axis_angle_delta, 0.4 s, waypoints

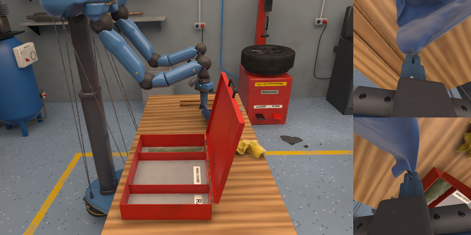R 592 -224 217, -1 0 -100, 71 -71 -1, 2. L 592 93 217, -1 -1 -100, -72 -70 1, 2. Base. Camera 495 -1608 834, -4 89 -45, 100 2 -4

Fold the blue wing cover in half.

right position: -0.4 -0.1 0.3; rotation: -0.17 -0.91 -0.39 0.3; gripper: 0.3
left position: -0.4 0.0 0.3; rotation: 0.38 -0.92 0.10 0.3; gripper: 0.3
base: -8.1 0.0 -0.3
